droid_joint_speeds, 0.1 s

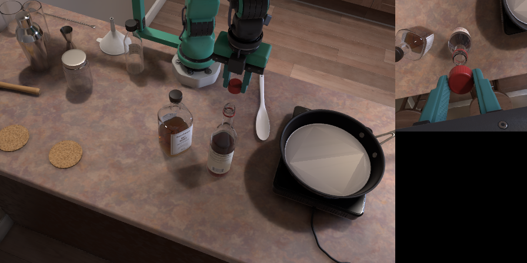R joints -30 8 78 94 -150, 360 208 1293, 0 0 -100, 0 100 0, 31. Camera 982 306 1969, -56 -16 -81, -35 94 6

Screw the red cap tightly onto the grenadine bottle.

[0.01, -0.05, 0.42, -0.37, -0.01, 1.00]
